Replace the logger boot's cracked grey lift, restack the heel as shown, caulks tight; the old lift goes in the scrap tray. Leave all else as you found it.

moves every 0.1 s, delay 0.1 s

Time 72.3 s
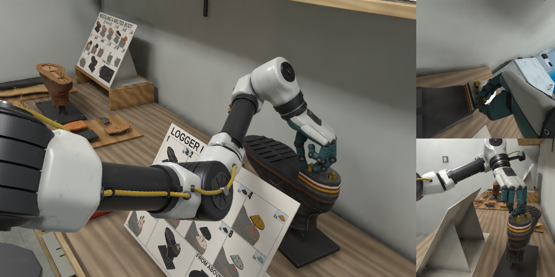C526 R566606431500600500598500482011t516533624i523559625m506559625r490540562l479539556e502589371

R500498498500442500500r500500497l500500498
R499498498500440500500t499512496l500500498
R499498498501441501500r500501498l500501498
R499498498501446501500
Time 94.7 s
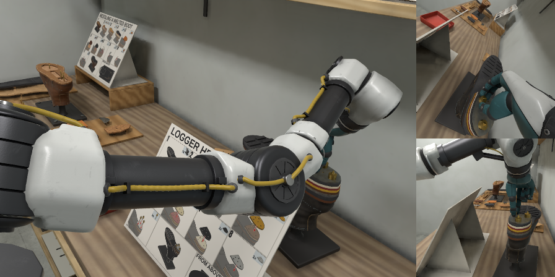C526 R566606430500600500452500588011t513533624i524561625m506559625r489543556l478542551e523572358

Rt500496500i500504500m500505500
Rm500503500
Ri500501500m500504500r500499502l500499501
Rt501498500r501497503l500498504
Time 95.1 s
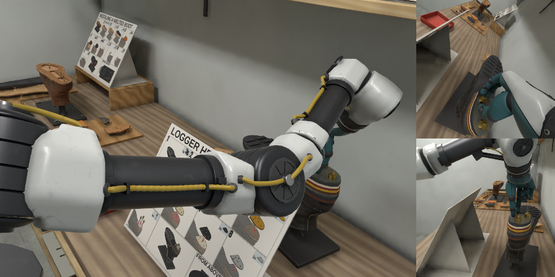C526 R566606430500600500452500588020t513529624i524565625m506564625r489543556l478542551e523572358

Ri500501500r500498506l501497504
Rr500499505l501499505
R498498498500507500500i500501501
R499498498500519500500i500501501r500500502l500500502
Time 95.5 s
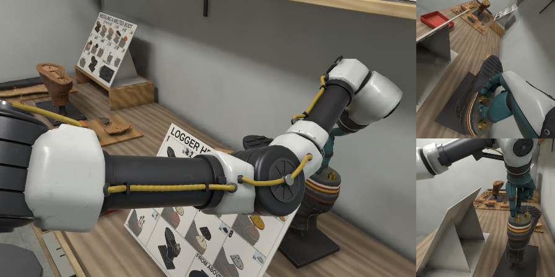C526 R566606430500600500452500588024t514527624i524566625m506567625r490540561l478539555e523572358

R499499497500530499500r500500502l500500502
R498498497500538500500t501499501r500500502
R496498499500542500500r500500502l500500502
R497498500501544500500r500500502
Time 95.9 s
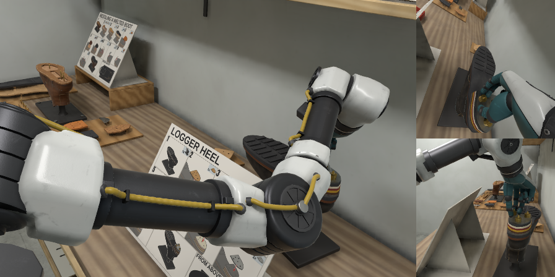C526 R566606430500600499487501599025t514527624i524567626m506567625r490541564l478539558e527578343

R497499501501544500500l501500501
R499499500500546501500
R498499500500549501500
R499499500500551500500
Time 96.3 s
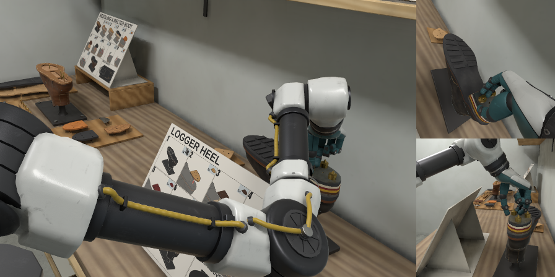C526 R566606430500600500548500588025t515526625i524567626m506567625r490541566l479539559e526584338

R499499500500553500500
R498499500499554500500
R497499500499553500500
R497499500498553500500
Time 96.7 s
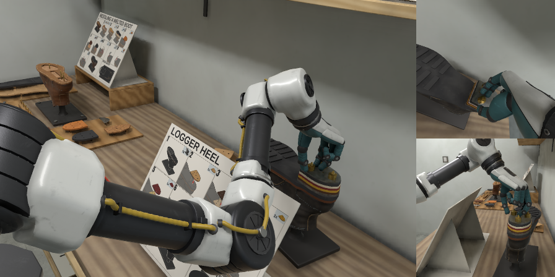C526 R566606430500600501594500534025t515526625i524567626m506567625r490541566l479539559e512593355

R497499499498551500500
R496498499499547500500
R496498499499541500500
R497497499499529501500
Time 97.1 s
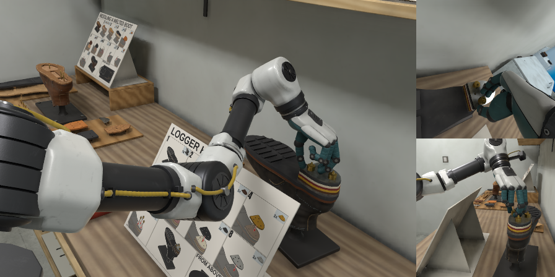C526 R566606430500600501593500465025t515526625i524567626m506567625r490541566l479539559e500586375

R497497499499514500500
R498498498500504500500
hold
hold
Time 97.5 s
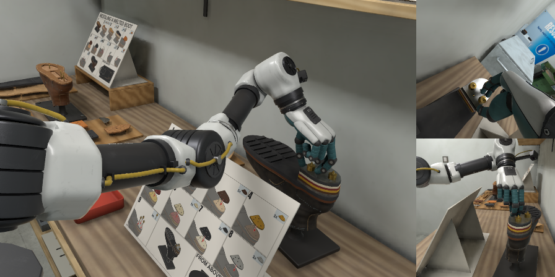C526 R565606430500600500581500441025t515526625i524567626m506567625r490541566l479539559e497577382

R498498499500499500500t500506500i500494500m500495500
R498498499500498500500m500490500
R499498499500497500500t500506500i500494500m500495500
R499498498500497500500t500506500i500494500m500495500
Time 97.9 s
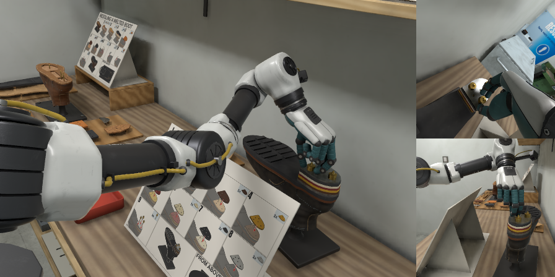C526 R565606430500600500582500442017t515530625i524563626m506562625r490541566l479539559e498578382

R499498498500496500500t500503499i500498500m500500499
R499498498500492500500t501508497i499497498m500497498r500500498l500500499
R499499498500481500500t501513495i499495497m500496497r500500497l500500497
R499499498500468500500i499494498
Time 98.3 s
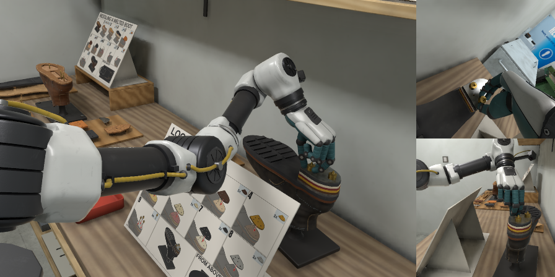C526 R565606430500600500585500448012t515532625i524560626m506559624r490541566l479539559e498580380

R500498498500456500500i499494498m500496499r500500497l501500497
R500498498500448500500r500500497l501501498
R500498498501444500500l501501498
R500498499501442500500r500500497l500500498
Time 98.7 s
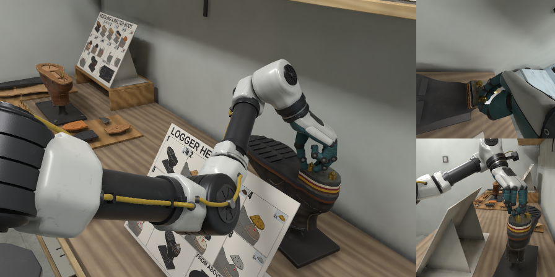C526 R566606430500600500600500502010t516533624i524559625m506557624r490540562l479540556e505592366

R499498499500441500500
R499498499500441500500t499512496r500501497l500500498
R498498499501445501500
R498498499501450501500
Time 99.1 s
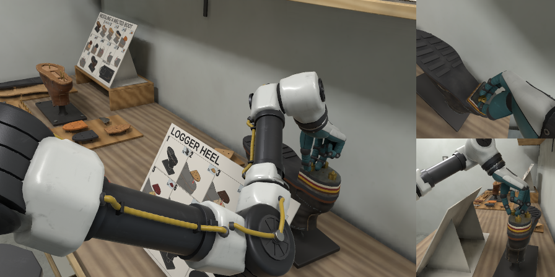C526 R566606430500600499567501574010t517534624i524560625m506557624r490540559l479540553e521588343

R498498499501454501500t499510497i499492498r500501498l500501499
R499498499501456501500
R499498499500458501500
R499498500501460500500m500496498r499501499l500501499
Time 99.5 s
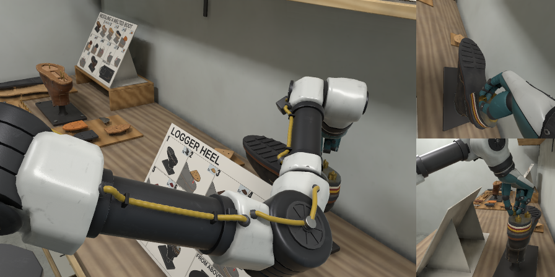C526 R566606430500600499507501600004t515538623i524558625m506557624r490542557l478541552e527579339

R499498500501463500500t501506499
R498498500501469500500t501508498
R497497500500482500500m500497500
R496497499500493500500t501509497m500497499
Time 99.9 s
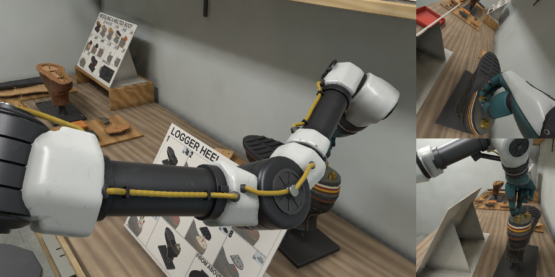C526 R566607430500600500457500590003t515538623i524557625m506555623r489543556l478542551e523573355

R497497498
Rt502510497i499495499
Rt502509497
Rt501504499i499497499m500500499
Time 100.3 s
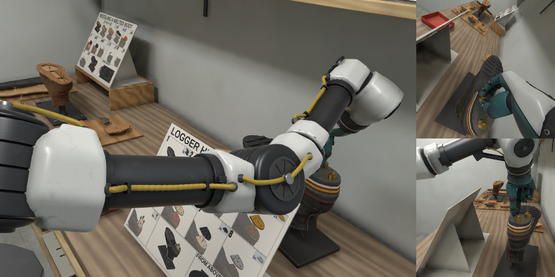C526 R566606430499600500451500587003t515538623i524558625m506555624r489543556l478542551e522571358

Rt500498500i500501499m500502500r500499501l500499501
Rt499496501i499504500m500506501r500499502l501499502
Rt499490500i499510500m500512501r500499505l501499504
Rt500491500m500511501r500499505l501499504
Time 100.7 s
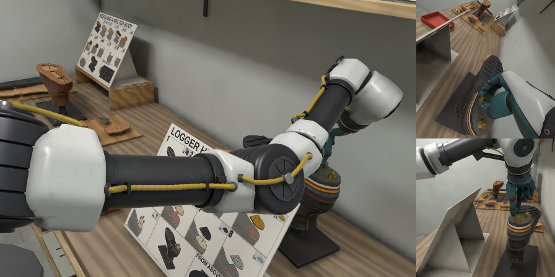C526 R566606430499600500451500587008t515535624i525559625m506557624r490542557l478541552e522571358

Rl500500503
Rl500500502
Rr500500502l500500502
hold
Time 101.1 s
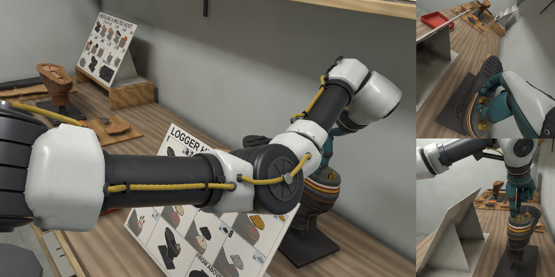C526 R566606430499600500451500587026t515527624i524568625m506568625r490541562l478541556e522572358

Rr500500502l500500502
R498495498r500500502
R498490498r500500502
R498486498l501499501
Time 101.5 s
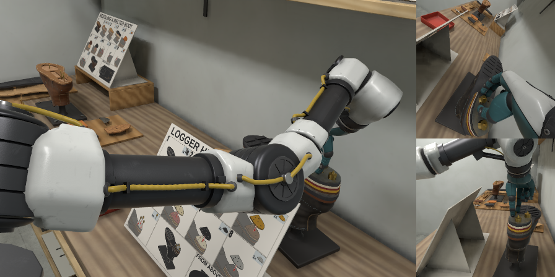C526 R566606430499600500452500587027t515526624i524568625m506568625r490541564l478540558e522571358

R498484497r500499501
R498487497500505499500
R500492497500512499500
R502496495500523500500
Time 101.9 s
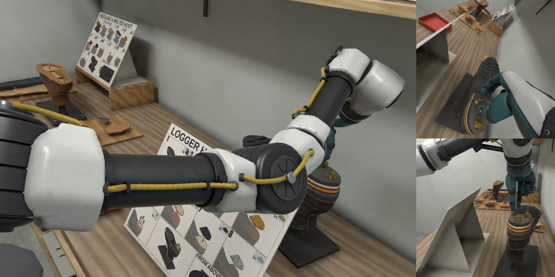C526 R566601430500600500455500590027t515526624i524568625m506568625r490540566l479539559e523571357

R503497494500534500500
R503497494500541500500
R502497495501543500500
R503496496501544500500
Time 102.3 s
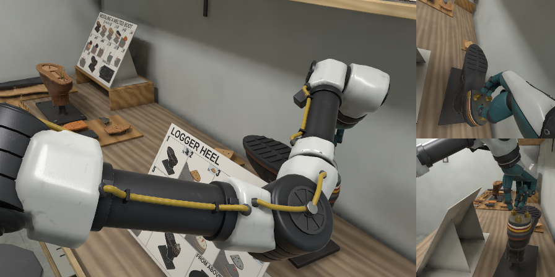C526 R568600428500600499502501600027t515526624i524568625m506568625r490540566l479539559e528576342

R504497496501547501500
R505497496500550501500
R505498496500552500500
R505498495500553500500
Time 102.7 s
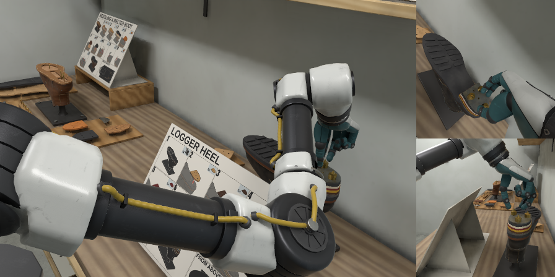C526 R570600426499600500564500577027t515526624i524568625m506568625r490540566l479539559e528580336

R505499495500554500500
R505498494499554500500
R504499495498553500500
R504499495498553500500
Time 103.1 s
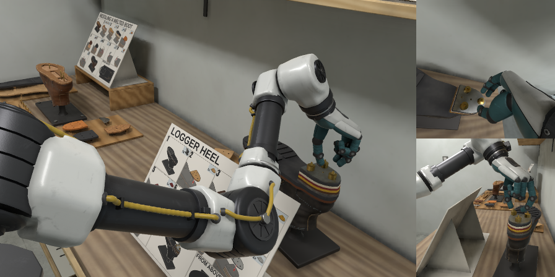C526 R573599424500600501599500513027t515526624i524568625m506568625r490540566l479539559e515588355

R503500495499549500500
R502501495499543500500
R501506495499532500500
R500513497499518500500
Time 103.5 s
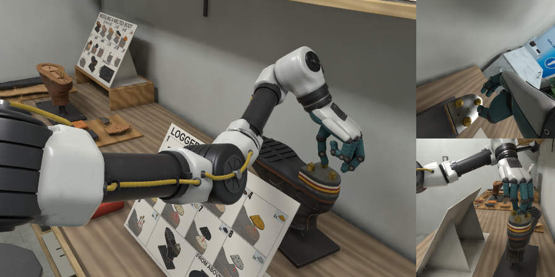C526 R576600423500600501587500450027t515526624i524568625m506568625r490540566l479539559e506580374

R499516497
R498512498
R498506498500500500500
hold
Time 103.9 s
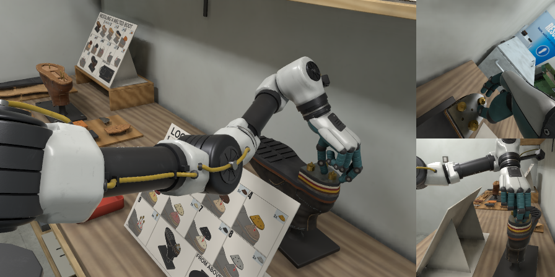C526 R576606423500600500581500441027t515526624i524568625m506568625r490540566l479539559e504577377

hold
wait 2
R498498499500499500500t500510500i500489500m500489500
R498498500500498500500
R498498500500498500500t500503500i500497500m500498500
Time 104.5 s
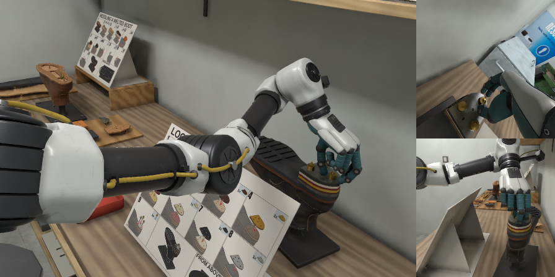C526 R576607423500600500581500442023t515528624i524566625m506566625r490540566l479539559e504577377

R498498499500497500500t501505499i499499499m500500499
R498498498500495500500t502513496i499495498m500495497r500501498l500500498
R499497498500492500500t502520493i499490497m500489496r500500497l501500497
R499497498500482500500
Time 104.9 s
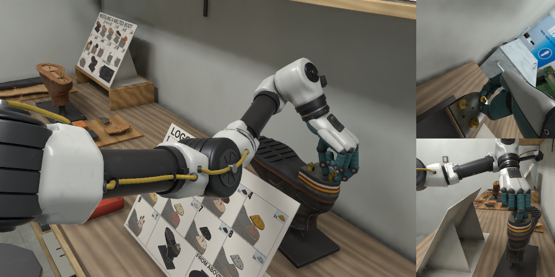C526 R576607423500600500584500446010t515535623i523560625m506560624r490540565l479539559e504579376

R500497498501471500500m499493498r500500497l501501498
R500497498501458500500r500500497l500500498
R500497498501450500500l500500498
R500497498500445500500m500494497r500501497l500500498
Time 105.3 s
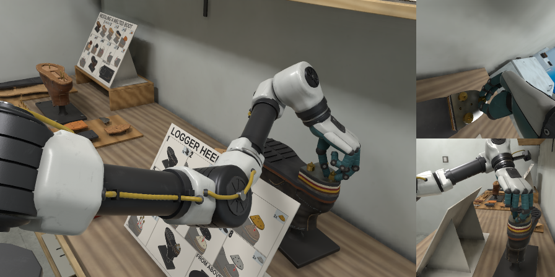C526 R576607423500600500598500480008t516535624i524559625m506558624r490540561l479540555e509588365

R500497498500445500500
R500498499500444500500r500501497l500501498
R499498499501445500500
R499497499501450501500
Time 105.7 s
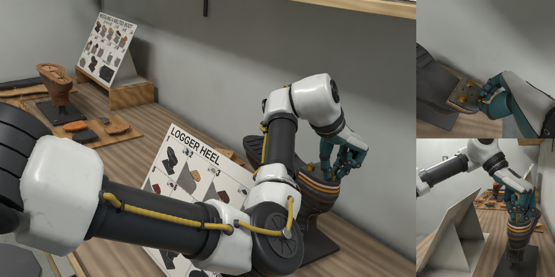C526 R576607423500600499584500554009t517534624i524559625m506557624r490541559l478540553e524586340

R499498499501454501500t500519493r500501499l500501498
R499498500501457500500
R499497500501459500500
R500497499500461500500t499518494i497490497r500501499
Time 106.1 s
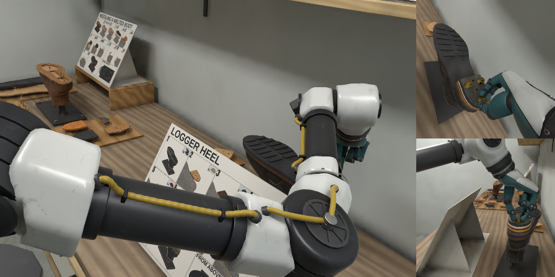C526 R576607422500600499533501595009t517535624i524560625m506558624r490542557l478542551e531574330

R500497500500463500500
R499498499501466500500
R498498499501472500500
R498498499500484500500
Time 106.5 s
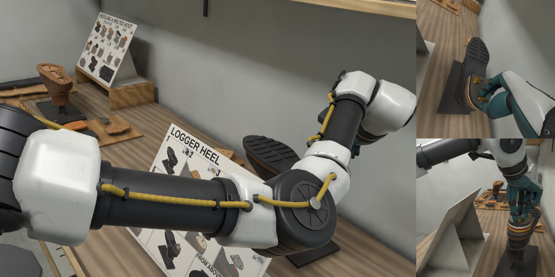C526 R576606423500600500481500598009t517535624i523560625m506559625r490542556l478542551e528573343

R498498499500494500500
R498498499
hold
Rt499516494i499491496m500494497r500501500
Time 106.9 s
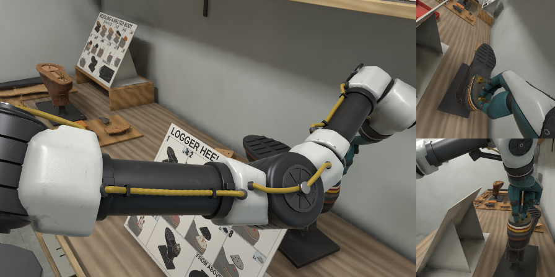C526 R576606423500600500467500594009t516535624i523560626m506559625r490542556l478542551e527571350

R499498499499509500500t499507498i499496499m500497499
R499498499499521500500t500499500i500501500m500501500r500499500
R499498499500530500500t500498500i499503500m500503500r500499500
R499498499500535500500t500496500i500505500m500504500
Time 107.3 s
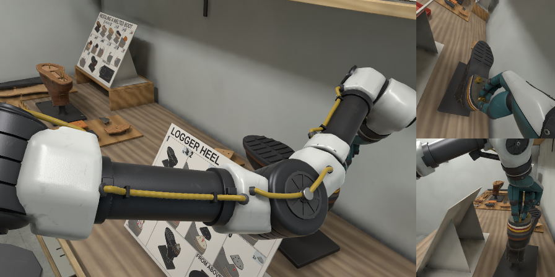C526 R576606423500600499480501598011t516534624i524561626m506559625r490543556l478542551e528573345

R498498499500538500500
R496498500501540500500i500502500
R496498500501541500500m500501500r500499503l500499503
R497498500501542500500t499499500m500501500r500499504
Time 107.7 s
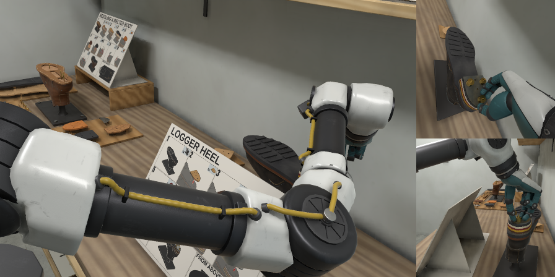C526 R576606423500600499531501595019t516530624i524565625m506563625r490542556l478542551e531574331

R499499500500546500500r500497505l501498506
R499499500500552500500r500499506l501499503
R499500500499556500500m501501500l500500502
R498500500499558500500r500501503l500500502
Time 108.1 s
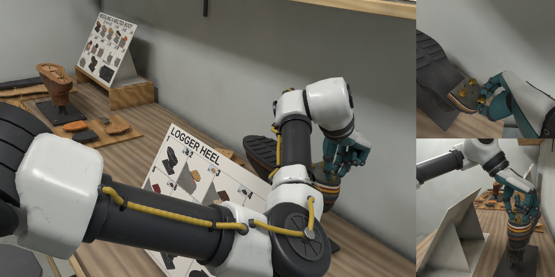C526 R576606422500600501582500557020t515530624i523565625m506564625r490539562l479540556e525584338

R496499501499556501500i500499500r500500502
R496499501499554500500
R497499500498549500500l500500502
R497499499498543500500
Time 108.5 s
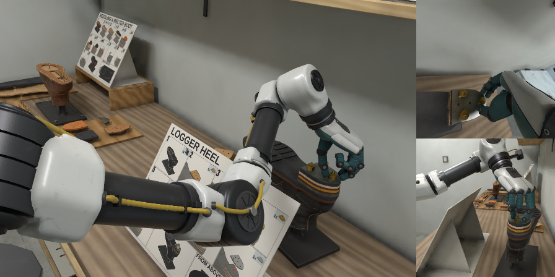C526 R576606423500600502598501483021t514529624i523565625m507565625r490540565l478540558e510588364

R497498499499531500500
R497498499499516500500
hold
hold
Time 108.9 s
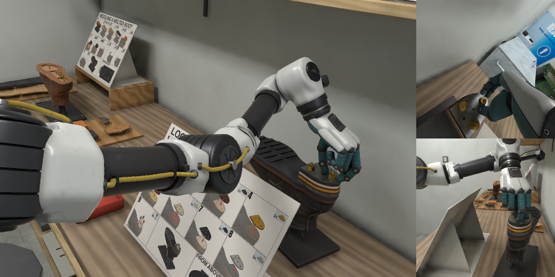C526 R576606423500600500581500441020t515529624i523564625m507565625r490540566l478540559e504576378

R498498498l501499500
hold
Rt500505500i500495500m500496500
R498498499501499500500
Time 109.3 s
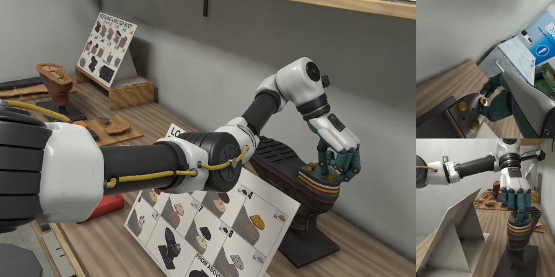C526 R576606423500600500581500441020t515529624i523564625m507565625r490540566l479539559e503576378

R498498498501498500500t500505500i500495500m500496501
R498498497500498500500t500498500i500496500m500496501
R498498498500497500500t500502500i500499500m499500500
R498498499500496500500t501507498i500498499m499499499r500501499l500501499
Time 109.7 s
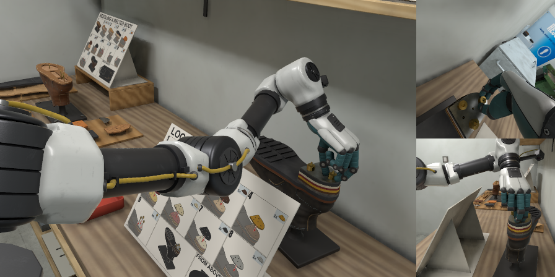C526 R576606423500600500582500443013t515531625i524559626m507560626r490540566l479539559e504578377

R499498499500493500500t501513497i499495498m499496498r500500497l500500497
R499498498500483500500t501510497m500496498
R499498498500471500500t501508498m500497499r500500497l501500497
R500498498500459500500t501509498r500500497
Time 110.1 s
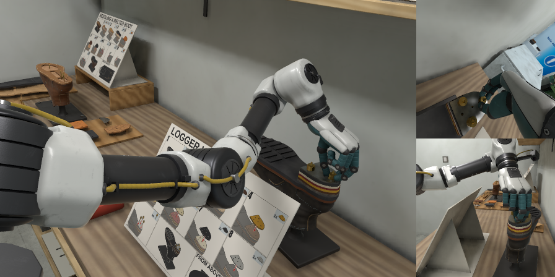C526 R576607423500600500591500458009t515534624i523558625m506559625r491540563l479539557e505581374

R500498498501451500500t500509497m500497499l501501498
R500498498501445500500t500511496i499495498r500500497l500500498
R499498498500444500500t500512496m500497499r500500497l500500498
R499498498500444500500l500500498
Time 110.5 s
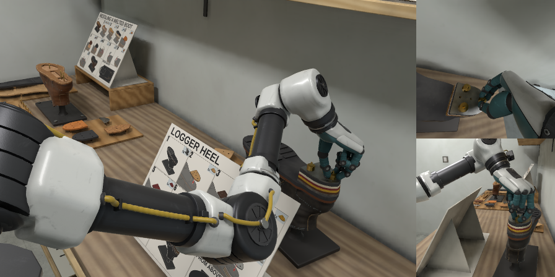C526 R576607423500600500597500526005t517536624i523555624m506557624r491540560l480539554e515590353

R499498498500446500500r499501498
R499497499501449500500i499495499l500501499
R499497499501453501500m500496498l500501499
R499497499501458501500r500501499
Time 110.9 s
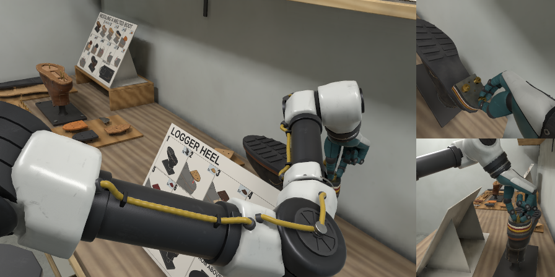C526 R576607422500600499554501584005t517537624i523558625m506558625r490541557l479540552e529578332

R499498500501460500500i499493498m500495498l500501499
R499498500501461500500t500510497r500501499
R499498500501462500500r500502499
R498498500500465500500l499501499
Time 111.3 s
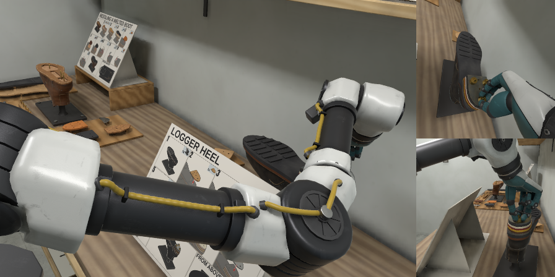C526 R576606422500600500500500600005t517538624i524558626m506558625r490542556l479541551e531573334

R497498500500471500500
R497498500500483500500t499509497i499493498m500496498
R497498499500494500500t499509497i499494498
Rt499509497i499495498m501498499
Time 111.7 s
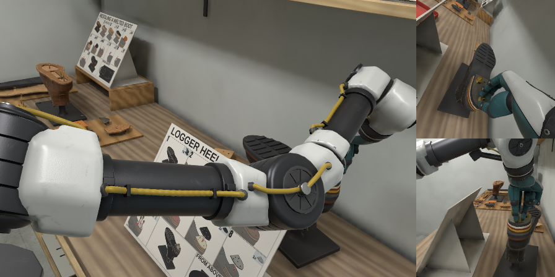C526 R576606423500600500468500595007t517536624i524558626m506558625r490543556l478542550e527571349

Rt499509497
Rt500508497i498495498
R498498499500509500500t500504499i499497499m500499499
R498498499500521500500t500501500i500499500m499500500
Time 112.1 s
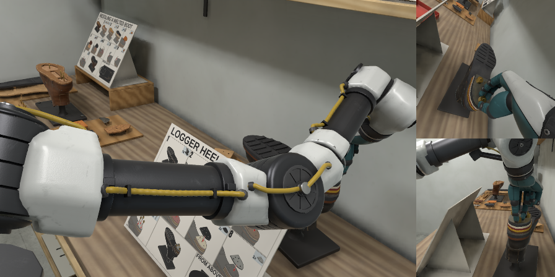C526 R576606423500600500468500595009t516534624i525559626m506559625r490543556l478542550e527571350

R498498499500530500500t500499500i500502500m499502500
R498498499500535500500t501497500i500504500m499504500
R498499499500538500500t501495500i500507500m500506500r500499502l500499501
R498498500501539500500t500496499i499506499m501504500r500498506l501498505
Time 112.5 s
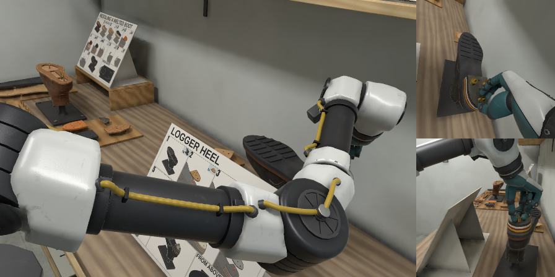C526 R576606423500600499511501599015t516531625i525562626m505562625r490543556l478542550e530574336

R497498500501540500500i499503499r500498504l500498504
R498498500500541500500t499500500i499500500r500498507l501498507
R498499500500546500500i500499500r500499505
R499499500500553500500r500499505
